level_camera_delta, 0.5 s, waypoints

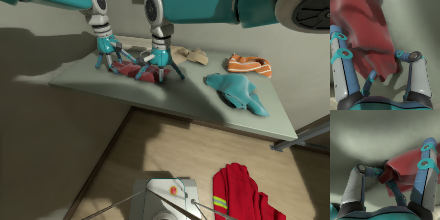R -19 275 374, -5 100 1, -6 -1 100, 4, tips 0 -12 114, 92 0 112, 0 5 110, -91 0 113. L -211 272 456, 5 100 0, 1 0 -100, 59, tips 0 35 123, 96 0 109, 0 -38 123, -93 0 111. Base. Head 0 52. Camera 1054, 0 79 61, 100 0 0

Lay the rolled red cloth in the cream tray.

R500499500500500500556t500465510i505500497m500521512r495500495 L500502497499500500459t500484497i492500506m500520497r509500507 B500500500 E499500
